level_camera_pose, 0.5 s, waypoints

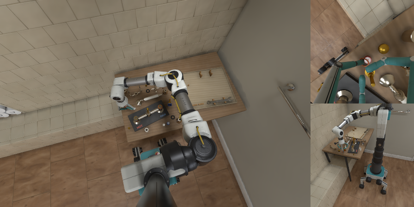R -232 1094 378, 0 100 1, 79 -1 62, 8, tips 0 1 200, 13 8 146, -14 8 146. Base. Camera 1865, 0 93 36, 100 0 0
R442773345500600501579499562008t500500500i500500500m500500500 B500500500

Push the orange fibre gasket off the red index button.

R442774342500600501574499567009t500498501i500500501
